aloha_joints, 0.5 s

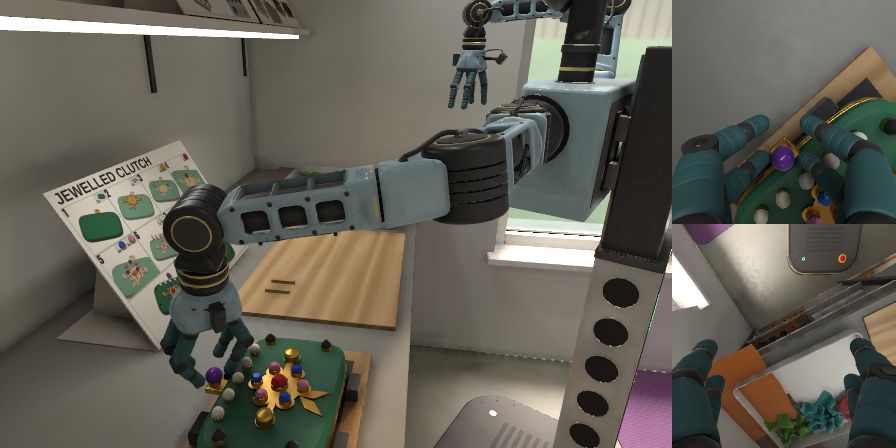R joints -1 141 24 114 -36 84 123, 365 -247 327, 0 0 -100, 0 100 0, 112, tips 19 -66 131, 19 66 131, -19 66 131, -19 -66 131. L joints 86 103 -97 68 -79 76 -143, 293 700 69, 13 -4 -99, -27 -96 0, 25, tips 19 21 131, 19 -20 131, -19 -22 131, -19 21 131. Torso joints 627. Base. Camera -167 1001 476, 58 -73 -36, -78 -62 0
[1.507, 1.800, -1.687, 1.183, -1.375, 1.325, -2.493, 0.23, 0.019, 0.021, 0.131, 0.019, -0.020, 0.131, -0.019, -0.022, 0.131, -0.019, 0.021, 0.131, -0.013, 2.456, 0.410, 1.992, -0.627, 1.474, 2.145, 1.00, 0.019, -0.066, 0.131, 0.019, 0.066, 0.131, -0.019, 0.066, 0.131, -0.019, -0.066, 0.131, 0.627, 0.000, 0.000, 0.000]

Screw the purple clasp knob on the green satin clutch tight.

[1.505, 1.817, -1.687, 1.223, -1.419, 1.283, -2.119, 0.24, 0.019, 0.021, 0.131, 0.019, -0.022, 0.131, -0.019, -0.022, 0.131, -0.019, 0.022, 0.131, -0.013, 2.456, 0.410, 1.993, -0.627, 1.472, 2.145, 1.00, 0.019, -0.066, 0.131, 0.019, 0.066, 0.131, -0.019, 0.066, 0.131, -0.019, -0.066, 0.131, 0.627, 0.000, 0.000, 0.000]
